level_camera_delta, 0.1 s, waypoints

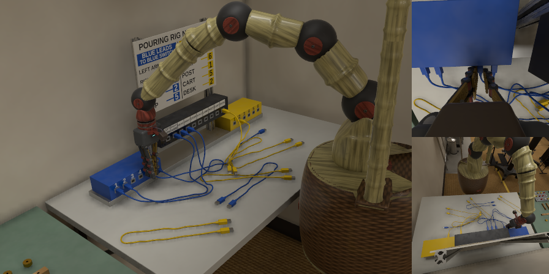R -236 801 1359, 0 100 0, 65 0 76, 14. Base. Camera 864, -2 44 90, 100 6 0

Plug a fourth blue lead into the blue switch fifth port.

R502502500501501501494 B500500500
